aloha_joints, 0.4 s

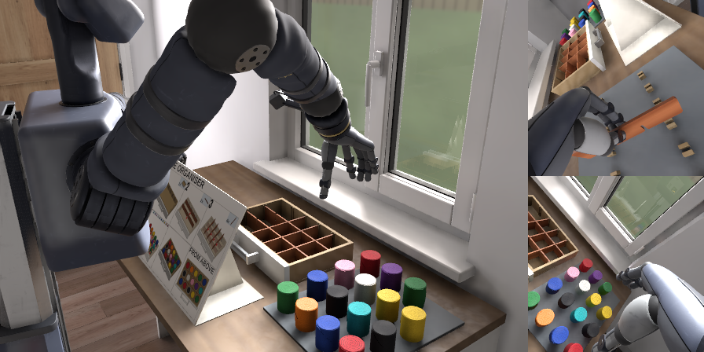R joints -25 145 31 120 111 -29 32, 491 -145 377, 0 0 -100, 87 50 0, 96, tips 15 -12 123, 21 106 124, 4 106 125, -13 107 122, -28 104 102. L joints 44 78 -78 29 144 -92 -134, 300 686 93, 0 -1 -100, -29 96 0, 0, tips 15 -40 124, 24 -52 125, 7 -53 125, -10 -41 57, -21 -41 52. Torso joints 721. Camera 47 -913 753, 32 87 -38, 93 -36 -2
[0.776, 1.360, -1.364, 0.505, 2.511, -1.608, -2.337, 0.00, 0.015, -0.040, 0.124, 0.024, -0.052, 0.125, 0.007, -0.053, 0.125, -0.010, -0.041, 0.057, -0.021, -0.041, 0.052, -0.443, 2.533, 0.533, 2.089, 1.931, -0.499, 0.566, 1.00, 0.015, -0.012, 0.123, 0.021, 0.106, 0.124, 0.004, 0.106, 0.125, -0.013, 0.107, 0.122, -0.028, 0.104, 0.102, 0.721]

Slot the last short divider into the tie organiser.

[0.771, 1.320, -1.385, 0.442, 2.529, -1.618, -2.366, 0.00, 0.021, -0.078, 0.100, 0.018, -0.031, 0.115, 0.004, -0.032, 0.112, -0.010, -0.042, 0.056, -0.021, -0.042, 0.051, -0.455, 2.549, 0.511, 2.099, 1.897, -0.464, 0.596, 1.00, 0.015, -0.012, 0.123, 0.021, 0.106, 0.124, 0.004, 0.106, 0.125, -0.013, 0.107, 0.122, -0.028, 0.104, 0.102, 0.761]
